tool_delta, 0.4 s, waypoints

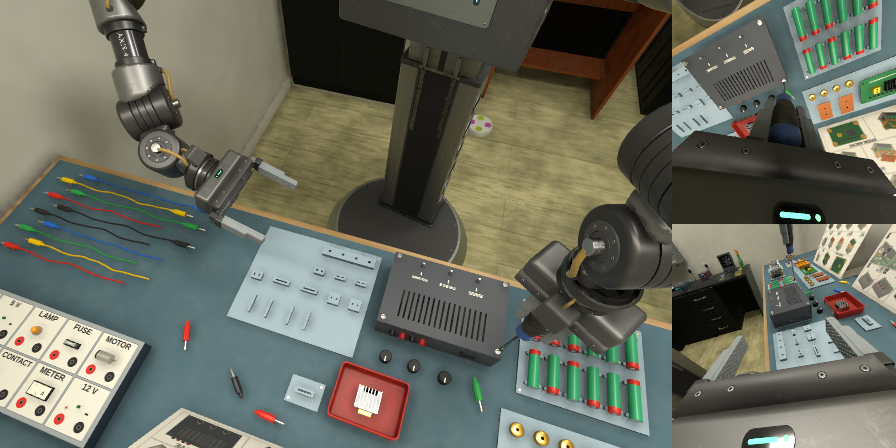R -114 552 372, 89 25 -38, -40 0 -92, 110. L 254 496 154, 0 100 0, 59 0 -81, 29. Base. Camera 719, -1 85 53, 100 2 0

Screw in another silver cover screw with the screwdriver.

R500500500499500500500 L500500505500500500471 B500500500
